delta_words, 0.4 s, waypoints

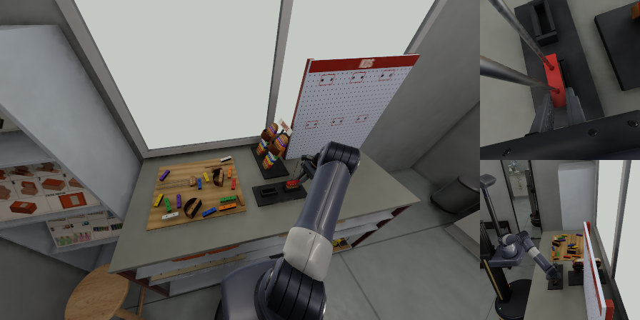R 330 702 577, -49 87 -10, -21 0 98, 19. Base. Head -12 43. Camera 781, 0 68 73, 100 0 0

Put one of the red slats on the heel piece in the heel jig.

R down 12 tipaway 0 open 12 B500500500
